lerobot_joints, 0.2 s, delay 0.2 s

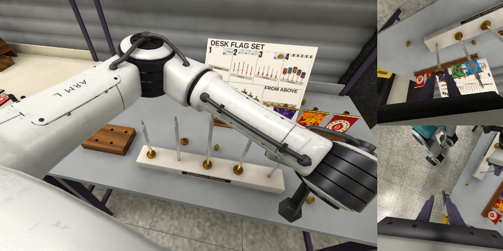R joints 133 81 -98 122 -64 115 -73, 300 -361 338, 0 1 -100, 87 50 0, 38. L joints 89 -3 -97 103 45 -95 104, 478 -90 190, 70 -2 -72, 3 100 0, 29. Torso joints 353. Base. Head 25 48. Camera 142 33 560, 61 28 -74, 42 -91 0
{"right_j1.pos": 132.7, "right_j2.pos": 80.9, "right_j3.pos": -97.6, "right_j4.pos": 122.0, "right_j5.pos": -64.2, "right_j6.pos": 114.9, "right_j7.pos": -73.2, "right_grip.pos": 30, "left_j1.pos": 89.1, "left_j2.pos": -2.5, "left_j3.pos": -96.8, "left_j4.pos": 102.8, "left_j5.pos": 44.8, "left_j6.pos": -94.9, "left_j7.pos": 104.1, "left_grip.pos": 23, "t1.pos": 352.9, "forward.pos": 0.0, "left.pos": 0.0, "turn_left.pos": 0.0, "pan.pos": 25.0, "tilt.pos": 47.9}

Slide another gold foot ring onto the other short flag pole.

{"right_j1.pos": 132.7, "right_j2.pos": 80.9, "right_j3.pos": -97.6, "right_j4.pos": 122.0, "right_j5.pos": -64.2, "right_j6.pos": 114.9, "right_j7.pos": -73.2, "right_grip.pos": 30, "left_j1.pos": 87.9, "left_j2.pos": -2.4, "left_j3.pos": -97.9, "left_j4.pos": 102.6, "left_j5.pos": 43.5, "left_j6.pos": -94.2, "left_j7.pos": 104.6, "left_grip.pos": 1, "t1.pos": 352.9, "forward.pos": 0.0, "left.pos": 0.0, "turn_left.pos": 0.0, "pan.pos": 24.8, "tilt.pos": 47.8}
